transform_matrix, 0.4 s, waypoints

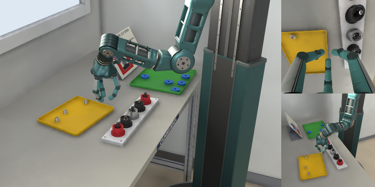R 353 -221 914, -1 1 -100, 21 98 1, 24, tips 0 -20 152, 17 10 152, -18 10 153. Base. Camera 1043 892 1576, -55 -71 -45, -79 61 1
matrix: -0.977 0.211 -0.006 0.353 0.211 0.977 0.009 -0.221 0.008 0.008 -1.000 0.914; gripper: 0.024; thumb: 0.000 -0.020 0.152; index: 0.017 0.010 0.152; middle: -0.018 0.010 0.153
base: 0.000 0.000 0.000

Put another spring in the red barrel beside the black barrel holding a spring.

matrix: -0.999 0.044 0.003 0.466 0.044 0.999 0.002 -0.338 -0.002 0.002 -1.000 0.875
